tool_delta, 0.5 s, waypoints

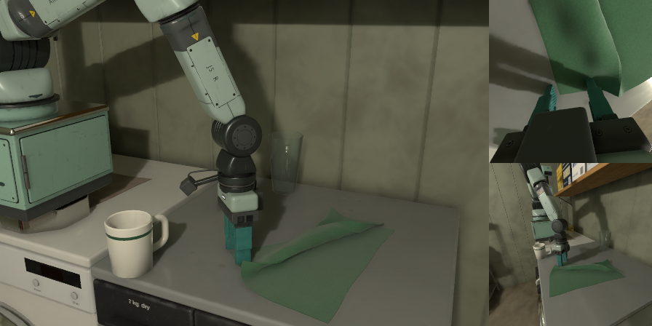R -13 425 772, 1 100 -4, 32 -4 -95, 51. Camera 440, 0 31 95, 100 0 0

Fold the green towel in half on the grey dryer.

R500508504500500500486
